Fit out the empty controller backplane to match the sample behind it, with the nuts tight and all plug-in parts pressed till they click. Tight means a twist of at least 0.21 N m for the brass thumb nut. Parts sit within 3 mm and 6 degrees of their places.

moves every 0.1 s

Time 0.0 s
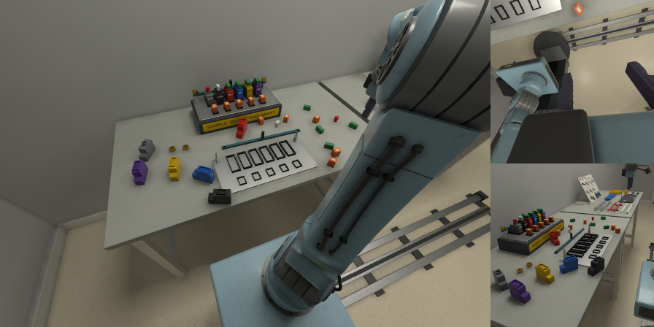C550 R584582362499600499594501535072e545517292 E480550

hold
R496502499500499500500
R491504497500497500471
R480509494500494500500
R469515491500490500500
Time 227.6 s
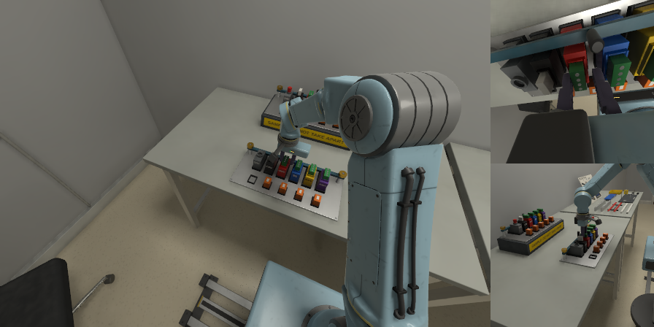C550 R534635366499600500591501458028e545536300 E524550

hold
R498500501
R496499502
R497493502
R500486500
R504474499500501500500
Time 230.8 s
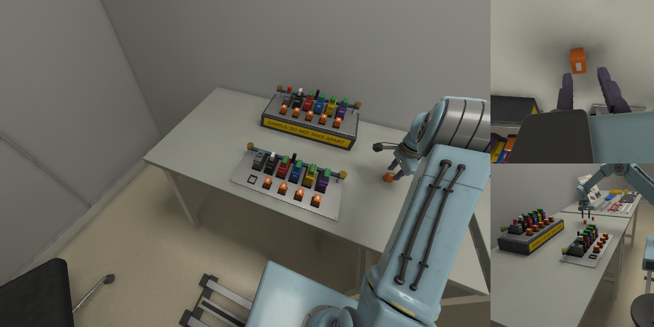C550 R636642360500600500491500400035e587550308 E524550

R503513502
R503517500500501500500
R502516499
R501511498
R500504498
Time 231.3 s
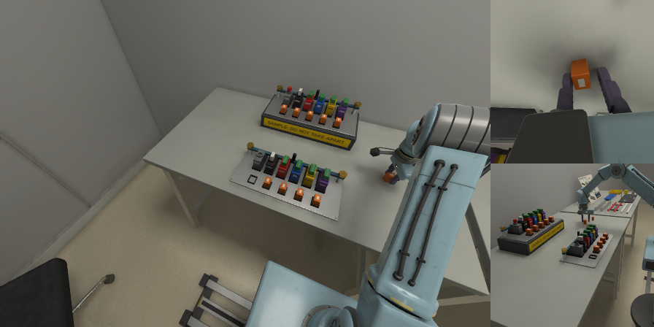C550 R637649360500600500487500401035e589554311 E524550

hold
hold
R500500500500501500465
hold
hold
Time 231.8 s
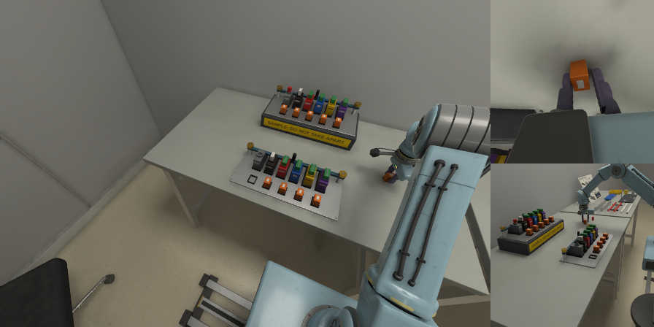C550 R637649360500600500486500401022e589554311 E524550

hold
hold
hold
hold
hold
R500493500
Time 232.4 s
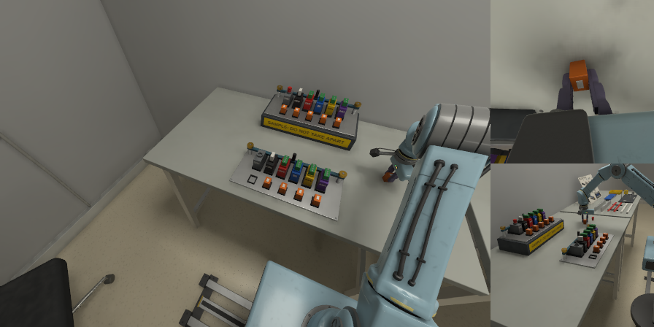C550 R637649360500600500486500401021e589554311 E524550

R500484500
R500470500
R499460500500499500500
R491455500500497500500
R480458499500495500500
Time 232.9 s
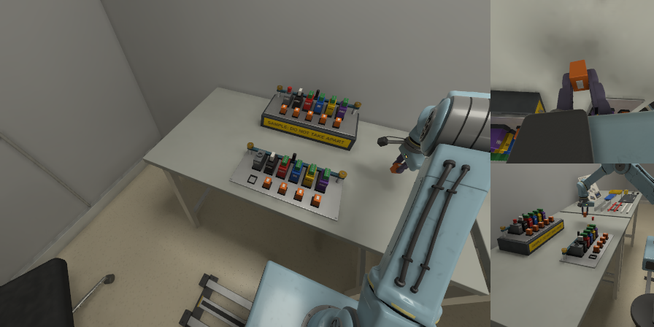C550 R635633360500600500488500401021e585547306 E524550

R462470499500490500500
R447484499500485500500
R439494499500483500500
R438497499500483500500
R436499499500482500500
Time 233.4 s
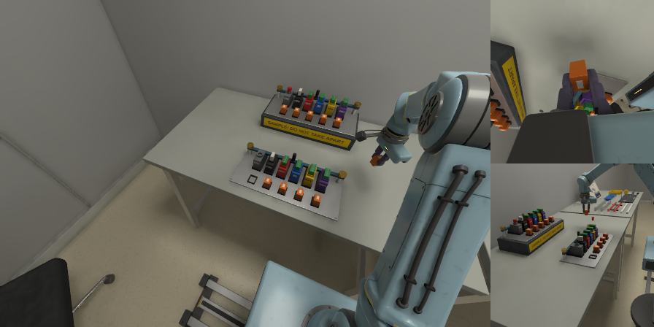C550 R608624359500600501514501401021e570535297 E524550

R436499499499483500500
R438499499499483500500
R436499499500482501500
R438499499500483500500
R438499499500483500500
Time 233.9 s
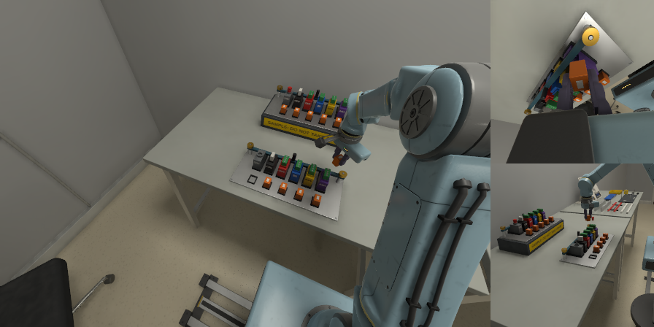C550 R574623358500600500545500411021e557529291 E524550

R436499499500482500500
R437498498500483500500
R438499499500483500500
R438499499500483501500
R437499499500483501500
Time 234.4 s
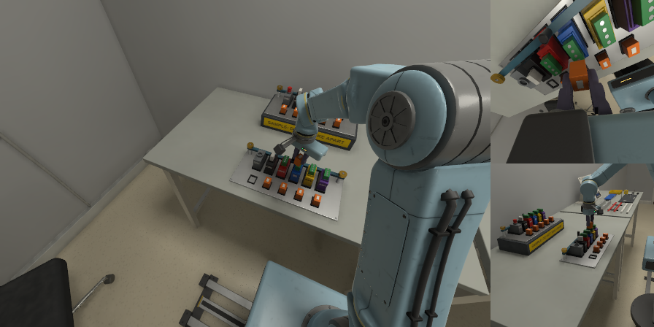C550 R540623358500600500572500430021e546528289 E524550

R436499498500482500500
R438501499500483500500
R440504499500483500500
R452515499500487500500
R468526500500492500500
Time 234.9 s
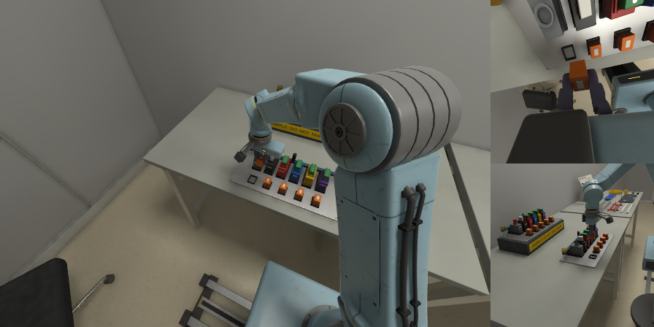C550 R508625357500600500589500455021e534532292 E524550

R482535500500495501500
R493536500
R499529500
R500519500
R501510499
